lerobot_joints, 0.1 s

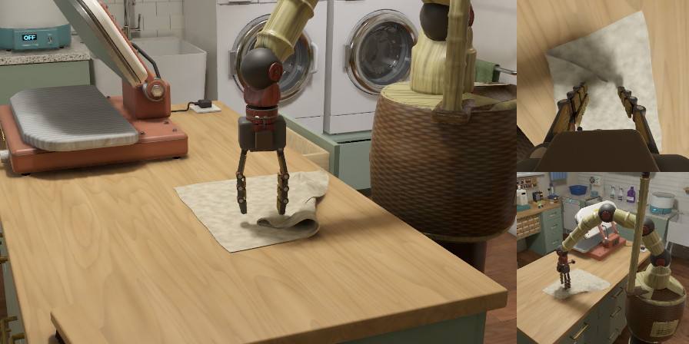R joints -68 33 31 76 0 40 -52, 274 595 943, -1 -1 -100, 87 49 -1, 63. Torso joints 338. Camera -306 1965 1505, 37 -87 -32, -92 -40 0
{"j1.pos": -67.6, "j2.pos": 33.0, "j3.pos": 31.4, "j4.pos": 75.8, "j5.pos": 0.3, "j6.pos": 40.0, "j7.pos": -52.1, "grip.pos": 48, "t1.pos": 337.7}

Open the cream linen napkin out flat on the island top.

{"j1.pos": -68.7, "j2.pos": 33.9, "j3.pos": 31.7, "j4.pos": 75.5, "j5.pos": 0.3, "j6.pos": 39.2, "j7.pos": -57.9, "grip.pos": 46, "t1.pos": 337.8}
